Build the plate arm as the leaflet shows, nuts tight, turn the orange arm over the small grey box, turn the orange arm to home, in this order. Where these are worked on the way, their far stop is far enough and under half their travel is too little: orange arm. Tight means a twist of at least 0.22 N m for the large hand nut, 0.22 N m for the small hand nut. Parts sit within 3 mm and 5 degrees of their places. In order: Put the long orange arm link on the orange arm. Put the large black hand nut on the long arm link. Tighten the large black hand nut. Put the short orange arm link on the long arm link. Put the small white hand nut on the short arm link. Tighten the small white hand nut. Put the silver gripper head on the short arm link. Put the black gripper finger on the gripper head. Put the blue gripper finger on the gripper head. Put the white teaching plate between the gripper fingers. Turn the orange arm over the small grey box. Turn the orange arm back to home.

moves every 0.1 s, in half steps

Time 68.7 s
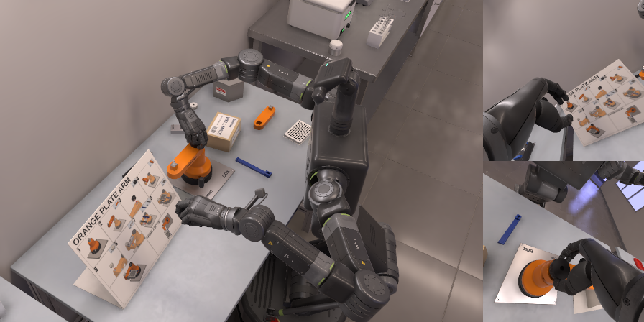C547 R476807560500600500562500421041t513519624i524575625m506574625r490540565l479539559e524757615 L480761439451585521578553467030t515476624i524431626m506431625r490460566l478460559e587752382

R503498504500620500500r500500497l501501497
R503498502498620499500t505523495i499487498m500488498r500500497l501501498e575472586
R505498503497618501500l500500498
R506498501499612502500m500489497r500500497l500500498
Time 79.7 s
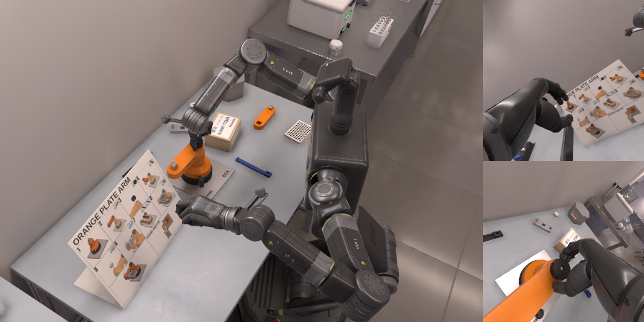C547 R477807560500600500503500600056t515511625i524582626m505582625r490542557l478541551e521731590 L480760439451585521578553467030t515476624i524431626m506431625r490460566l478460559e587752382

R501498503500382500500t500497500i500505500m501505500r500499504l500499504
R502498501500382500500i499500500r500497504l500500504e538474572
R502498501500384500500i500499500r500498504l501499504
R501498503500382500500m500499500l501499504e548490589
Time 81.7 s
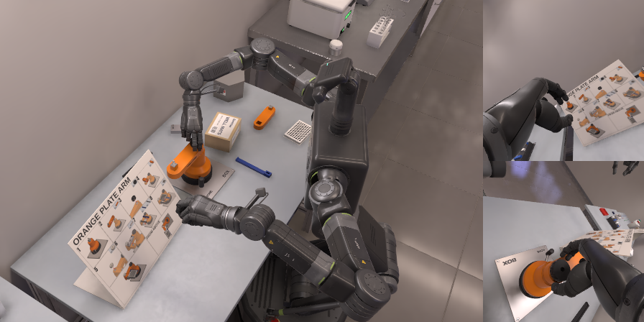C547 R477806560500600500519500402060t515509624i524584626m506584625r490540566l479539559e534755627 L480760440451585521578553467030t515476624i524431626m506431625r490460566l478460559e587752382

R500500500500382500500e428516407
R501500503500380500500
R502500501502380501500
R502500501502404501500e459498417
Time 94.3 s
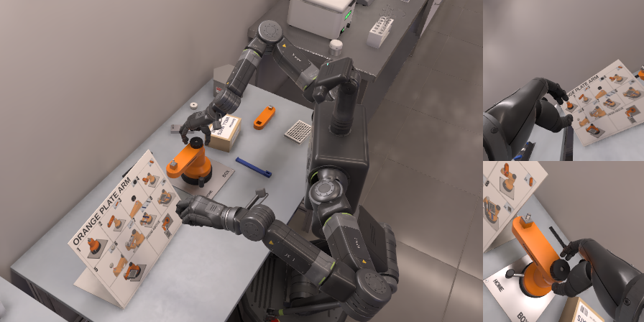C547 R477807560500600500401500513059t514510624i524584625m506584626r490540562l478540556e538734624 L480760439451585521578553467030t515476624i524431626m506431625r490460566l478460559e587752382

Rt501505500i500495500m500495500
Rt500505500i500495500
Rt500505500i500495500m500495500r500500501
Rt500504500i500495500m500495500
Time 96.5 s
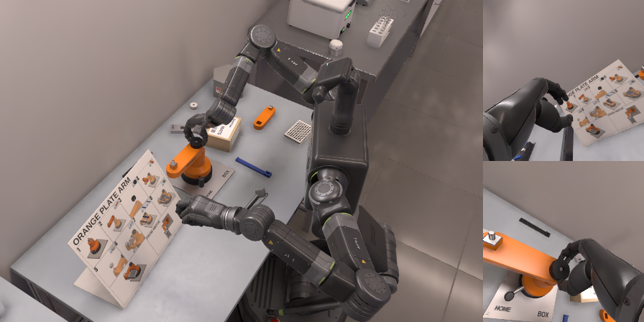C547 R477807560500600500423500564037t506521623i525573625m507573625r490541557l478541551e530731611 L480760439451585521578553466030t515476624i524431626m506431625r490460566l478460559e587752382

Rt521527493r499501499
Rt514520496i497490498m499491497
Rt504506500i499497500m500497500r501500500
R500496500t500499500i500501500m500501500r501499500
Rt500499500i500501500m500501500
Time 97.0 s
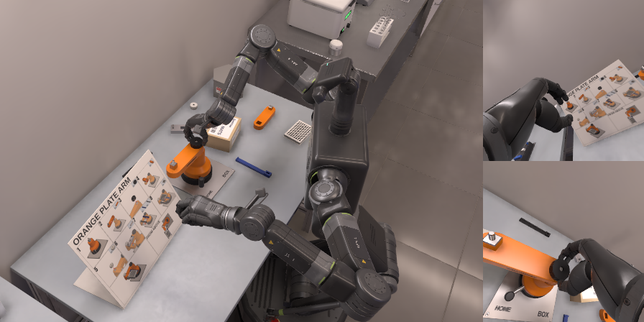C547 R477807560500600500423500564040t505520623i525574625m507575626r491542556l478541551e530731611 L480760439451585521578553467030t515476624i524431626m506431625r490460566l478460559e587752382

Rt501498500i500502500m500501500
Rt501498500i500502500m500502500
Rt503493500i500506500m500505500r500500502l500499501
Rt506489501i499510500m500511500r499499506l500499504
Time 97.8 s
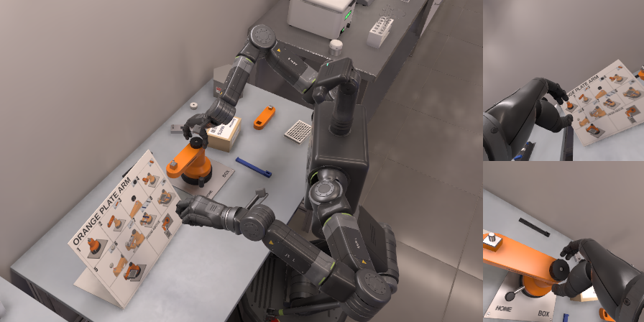C547 R477806560500600500424500565063t514508625i524585625m507586625r490540562l479539557e530731611 L481760439451585521578553467030t515476624i524431626m506431625r490460566l478460559e587752382

Rr500500502l500500502
Rr500500502
Rr500500502l500500501
Rr500500502
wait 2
R503488506500496500500t501497500i500504500m500504500
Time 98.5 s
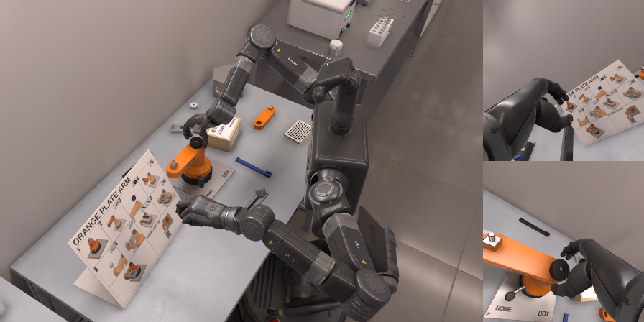C547 R477806560500600500424500565062t514508624i524585625m507585625r490540566l479539560e530731611 L481760439451585521578553467030t515476624i524431626m506431625r490460566l478460559e587752382

R506480515500490500500t501495500i500505500m500505500
R509478533499480502500
R514486549497474501500
R520496562497466501500t500499500
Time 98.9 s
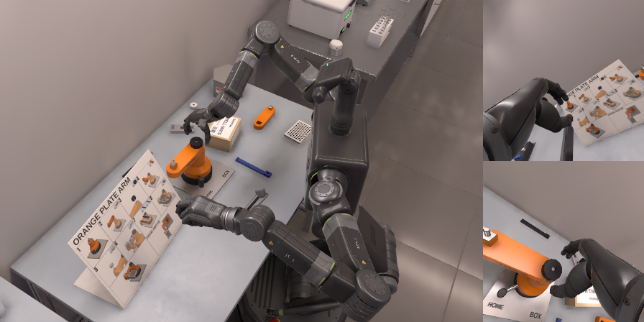C547 R478803565500600499417500556071t515504624i524590625m507590625r490540566l479539560e535730618 L480760439451585521578553467030t515476624i524431626m506431625r490460566l478460559e587752382

R522506567497460501500
R520510566496458503500e574526585
R518512561496458503500e576528577
R516512557497458501500
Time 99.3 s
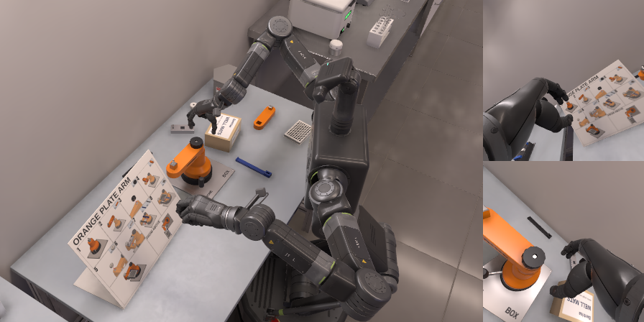C547 R482805577499600497405500532072t515503624i524590625m507590625r490540566l479539560e549735634 L481760440451585521578553466030t515476624i524431626m506431625r490460566l478460559e587752382

R515514554496458500500
R513512554496458500500
R514514552496456500500
R515514550497456501500e566550542
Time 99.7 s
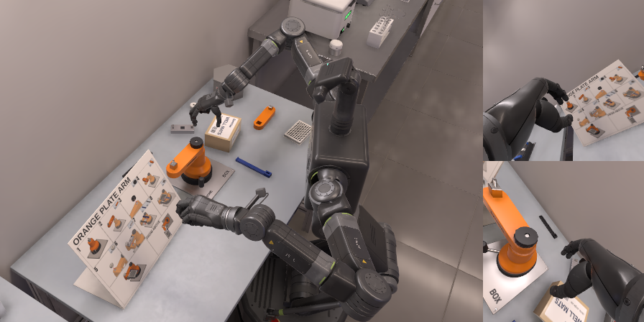C547 R485808587500600495400501504072t515503624i524590625m507590625r490540566l479539560e563742645 L481760440451585521578553467030t515476624i524431626m506431625r490460566l478460559e587752382

R514514549497458501500e559546533
R513514546496458500500e552538525
R514514545496458500500
R515512543496458500500
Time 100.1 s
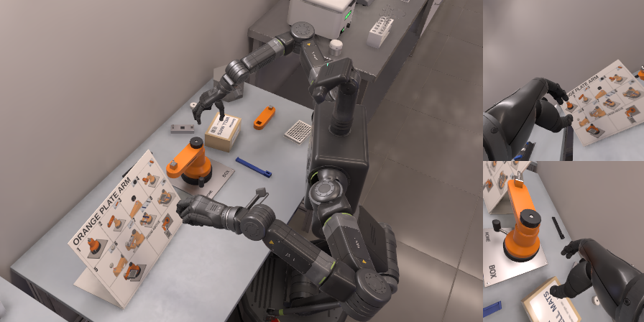C547 R488811596502600492403500476072t515503624i524590625m507590625r490540566l479539560e574750651 L481760440451585521578553467030t515476624i524431626m506431625r490460566l478460559e587752382

R516512541498456499500
R516514541498456499500
R519514540497456498500
R518512538497458498500
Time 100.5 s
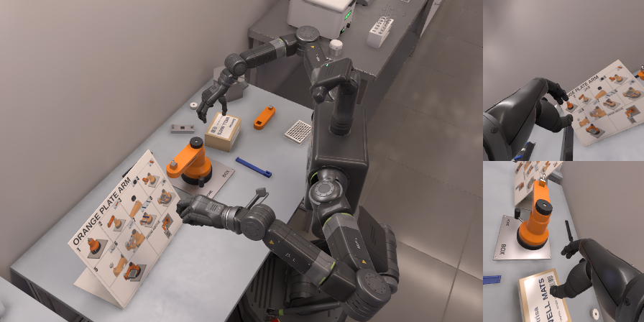C547 R491813602505600492412500453072t515503624i524590625m507590625r490540566l479539560e579755653 L481760440451585521578553467030t515476624i524431626m506431625r490460566l478460559e587752382

R518512538497456498500
R519512536498456499500
R522514535499456497500
R523512533499458497500
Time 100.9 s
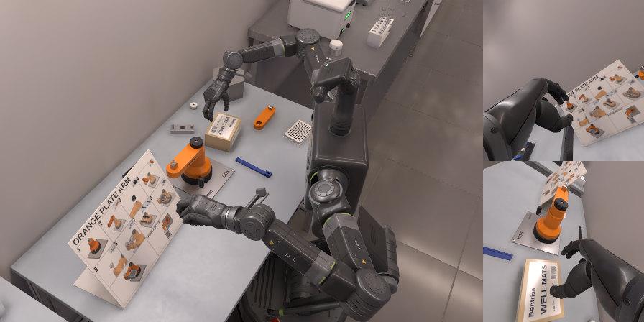C547 R496815610509599492432500427072t515503624i524590625m507590625r490540566l479539560e580758653 L481760440451585521578553467030t515476624i524431626m506431625r490460566l478460559e587752382

R523514533497458496500
R524512532497458496500e488500498
R524514532499456497500e481496496
R524512530499456497500
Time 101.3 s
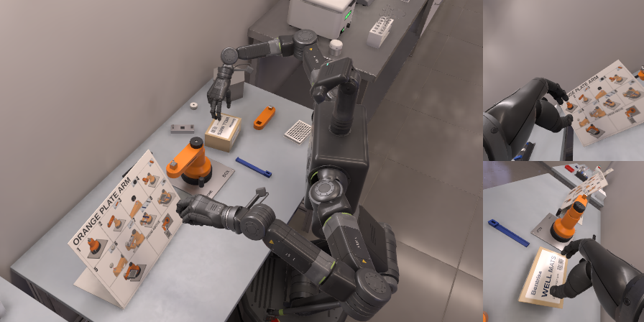C547 R501818617512599493455500411072t515503624i524590625m507590625r490540566l479539560e578758653 L481760440451585521578553467030t515476624i524431626m506431625r490460566l478460559e587752382

R529514530500456496500
R528512527500458496500
R528514527500458496500
R530514528499458497500
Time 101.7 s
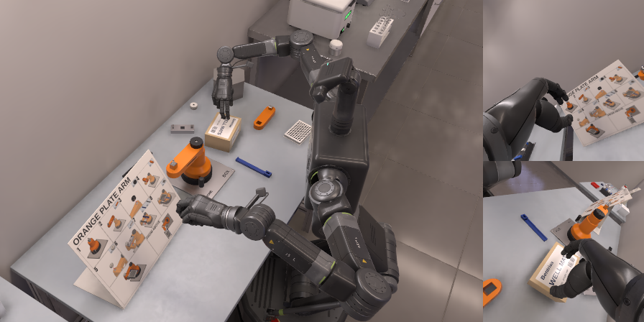C547 R507821622516599497482500402072t515503624i524590625m507590625r490540566l479539560e574759652 L481760440451585521578553467030t515476624i524431626m506431625r490460566l478460559e587752382

R533514528500458496500
R534512526500458496500
R535512524500458496500e486496497
R536514525500456496500
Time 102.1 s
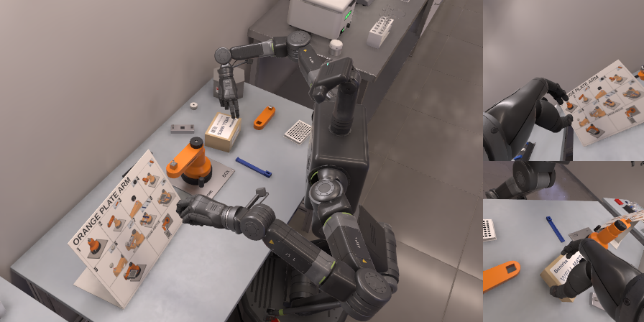C547 R513823627518598501507500400072t515503624i524590625m507590625r490540566l479539560e572759652 L481760440451585521578553466030t515476624i524431626m506431625r490460566l478460559e587752382

R537512523502458497500
R540512523502458497500
R542514524502458497500
R542514524500458496500
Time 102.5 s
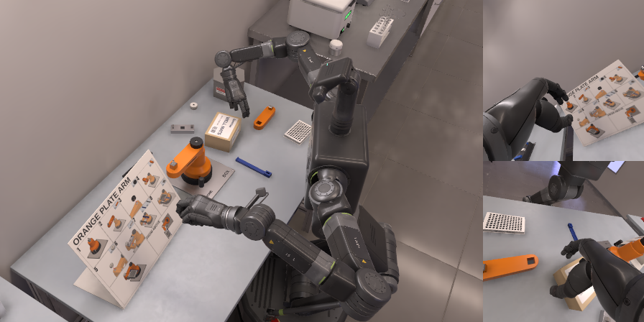C547 R521826632519598508538500407072t515503624i524590625m507590625r490540566l479539560e572760652 L481760440451585521578553467030t515476624i524431626m506431625r490460566l478460559e587752382

R545516523502458497500
R546516524502458497500
R550516526502458497500
R552516527502458497500
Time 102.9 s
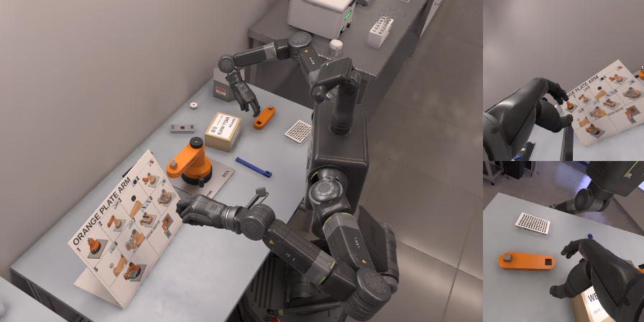C547 R529829636518598513560500420072t515503624i524590625m507590625r490540566l479539560e575761652 L481760440451585521578553466030t515476624i524431626m506431625r490460566l478460559e587752382

R555520529504458497500e528500507
R558522531504458497500
R559524533504460497500
R555528529502470497500
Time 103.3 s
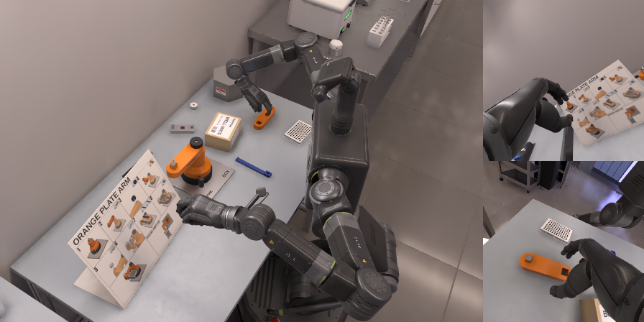C547 R541834643514597520582500442072t515503624i524590625m507590625r490540566l479539560e582762654 L481760440451585521578553467030t515476624i524431626m506431625r490460566l478460559e587752382

R545528526501480498500
R526518515501490498500
hold
R498500499
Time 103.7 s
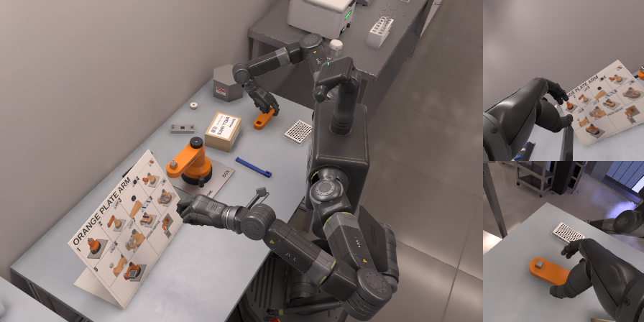C547 R548838647513597522587500450072t515503624i524590625m507590625r490540566l479539560e587763654 L481760440451585521578553466030t515476624i524431626m506431625r490460566l478460559e587752382

hold
hold
hold
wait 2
R497500498
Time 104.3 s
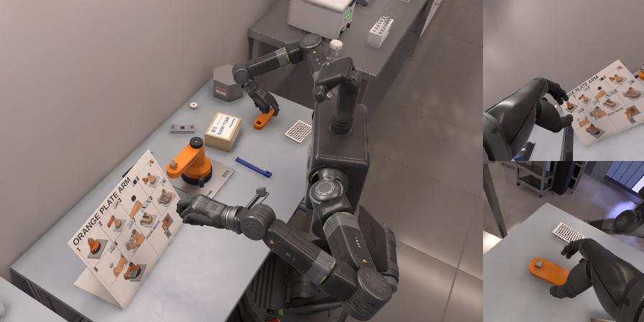C547 R548838647513597522587500450072t515503624i524590625m507590625r490540566l479539560e586763654 L481760440451585521578553466030t515476624i524431626m506431625r490460566l478460559e587752382

hold
hold
hold
R497524501t500503500i500497500m500497500
R497548501t500505500i500495500m500495500
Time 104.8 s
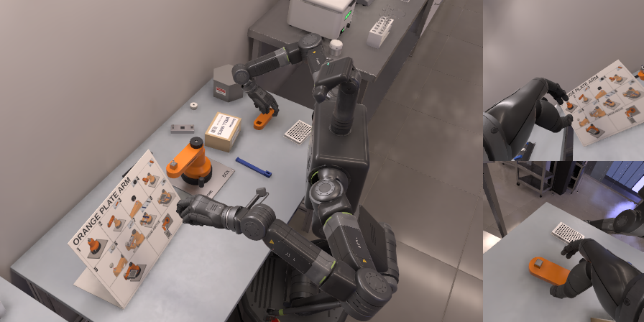C547 R547839646513597522587500450071t515504624i524589625m507589625r490540566l479539560e586763654 L481760440451585521578553467030t515476624i524431626m506431625r490460566l478460559e587752382

R498556499t500505500i500495500m500495500
R498546499t500505500i500495500m500495500
R498526499t500505500i500495500m500495500
R500512500t500504500i500495500m500495500
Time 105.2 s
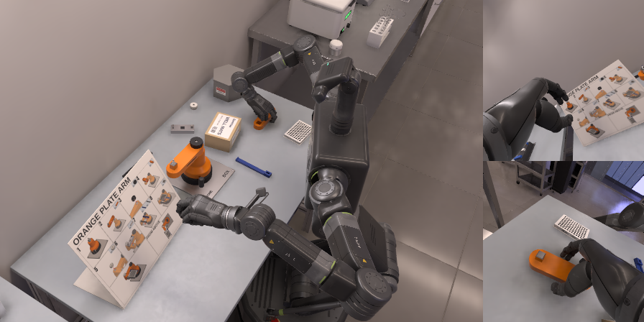C547 R547848646513596523587500450058t515510624i523583625m506583625r490540566l479539560e582765654 L481760440451585521578553466030t515476624i524431626m506431625r490460566l478460559e587752382

Rt500504500i500495500m500495500
Rt500504500i500495500m500495500
Rt500504500i500495500m500496500
Rt500504500i500495500m500496500
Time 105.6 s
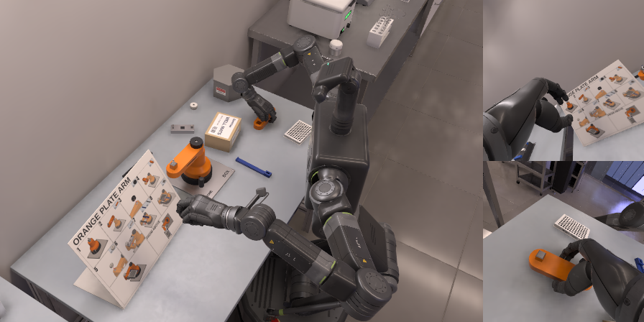C547 R547848646513597523587500450048t515514624i523577625m506577625r490540566l479539560e582765654 L481760440451585521578553466030t515476624i524431626m506431625r490460566l478460559e587752382

Rt500504500i500495500m500496500
R497498501t500499500i501500500m500496500
Rt500506499i500497499m500498499
Rt501517497i499492498m500494498r500500498l500500498
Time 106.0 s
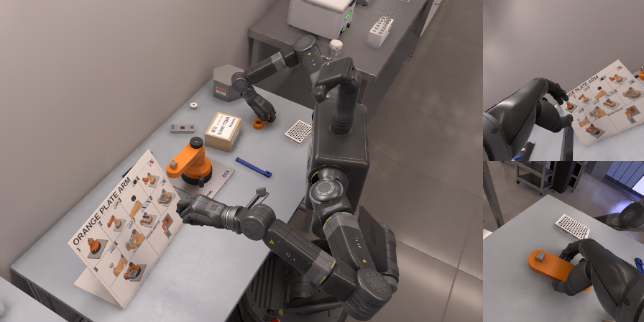C547 R547848646513597522587500450044t515515624i524574625m506574625r490540566l479539560e582765654 L481760440451585521578553466030t515476624i524431626m506431625r490460566l478460559e587752382

Rt502528494i498487498m499490497r500500497l501500497
Rt502529493i498486497m499488496r500500497
Rt502529493i499484497m499486496r500500497l501501497
Rr500500497
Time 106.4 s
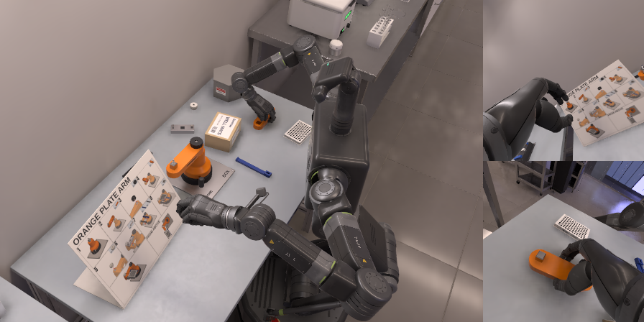C547 R547848646513597522587500450040t515518624i523573625m506574625r490540562l479539556e582765654 L481760440451585521578553466030t515476624i524431626m506431625r490460566l478460559e587752382

Rr500500497l500500498
Rt503529492r500500497l500500498
hold
R498490499r500501498l500501498
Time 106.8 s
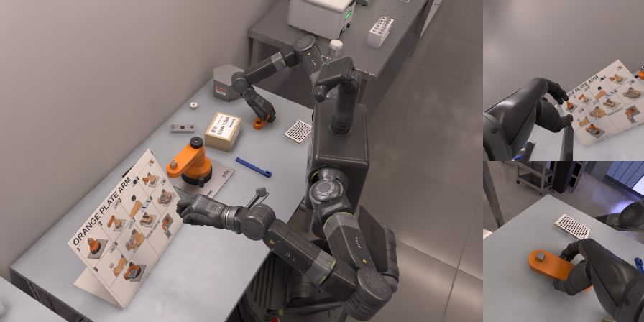C547 R547848646513597523587500450040t515518624i524573626m506573625r490540559l479540554e582765654 L481760440451585521578553466030t515476624i524431626m506431625r490460566l478460559e587752382

R499472497
R495448488500502500500
R492426473500506500500r499501499l500501499
R485414450500512500500
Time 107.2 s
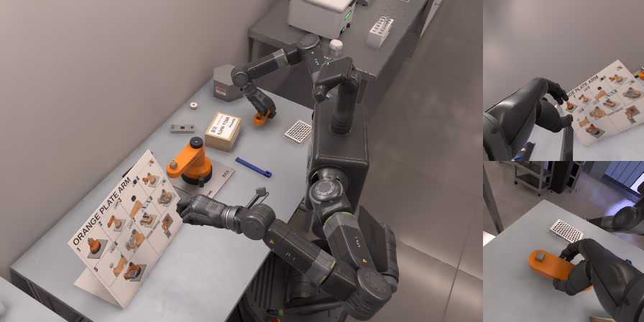C547 R547840644513597522586500449040t515518624i524573626m506573625r490541557l479541552e584764654 L481760440451585521578553466030t515476624i524431626m506431625r490460566l478460559e587752382

R481414427500520500500e496480500
R477426411500524500500r500501499l500500499e480478498
R471438401500528500500e471478495
R470448394499530497500e460482494
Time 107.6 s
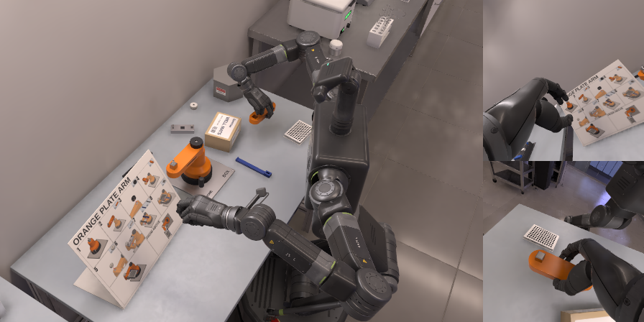C547 R542824626516597520576501435040t515518624i524573626m506573625r490542556l478541551e582760654 L481760440451585521578553467030t515476624i524431626m506431625r490460566l478460559e587752382

R470454391499534497500e459482491
R470458387498536499500e458482490
R469462388499538502500e459484486
R467462387499540502500e458480485
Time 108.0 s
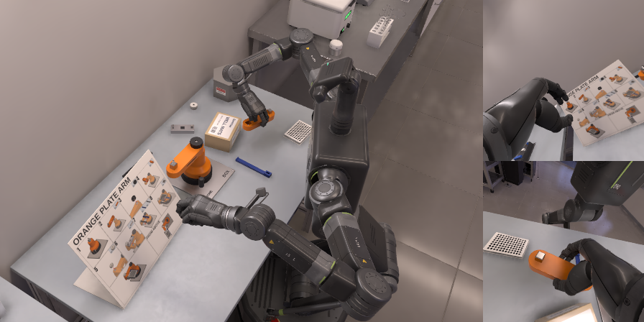C547 R536817604521597516559501419040t515518624i524573626m506573625r490542556l478541551e574757652 L481760440451585521578553467030t515476624i524431626m506431625r490460566l478460559e587752382

R464462388498542499500e454480483
R461460391498542499500e452476480
R455460392498542499500
R449460395499542502500
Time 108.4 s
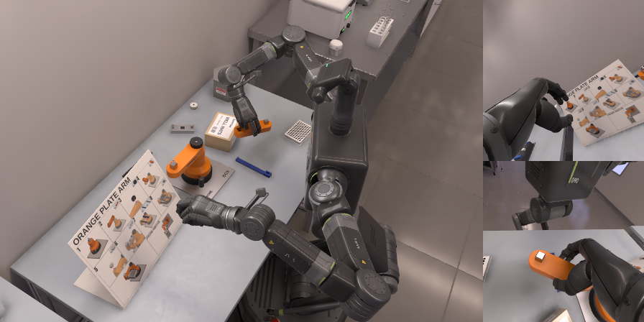C547 R529809583525596510535500406040t515518624i524573626m506573625r490542556l478541551e565752648 L481760440451585521578553466030t515476624i524431626m506431625r490460566l478460559e587753382

R441460400499544502500
R437460405497544501500e449470469
R430460408497544501500e447464463
R426460412497542501500
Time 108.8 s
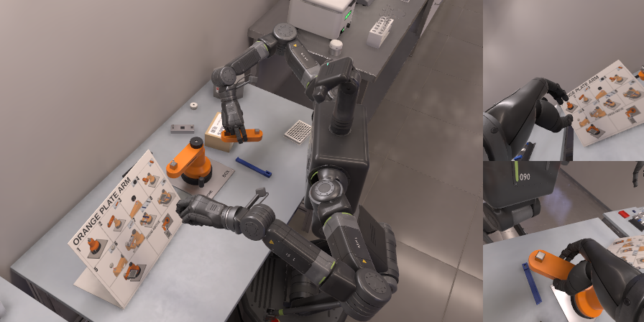C547 R519802567526596503511500401040t515518624i524573626m506573625r490542556l478541551e554746642 L481760440451585521578553467030t515476624i524431626m506431625r490460566l478460559e587752382

R419462415499542502500
R413460419499542502500
R410460424499540502500e450464446
R409462426499538502500e449462439
